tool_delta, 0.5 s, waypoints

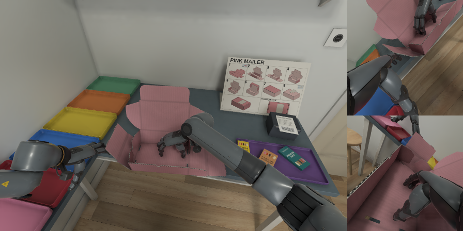R -6 605 436, -1 100 1, -98 -1 20, 79, tips 17 -2 124, 28 93 125, 6 95 124, -17 95 121. L -302 551 327, -3 100 -6, -40 -6 -91, 96, tips 17 37 106, 32 -130 106, 6 -131 107, -20 -130 104. Base. Head 9 41. Camera 1403, 0 66 75, 100 0 0

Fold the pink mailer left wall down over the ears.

R501497515501501500486t500507501i500498500m500499501r500500500 L498482475492496528500t500500501i500500500m500500501r500500500 B500500500 E500500
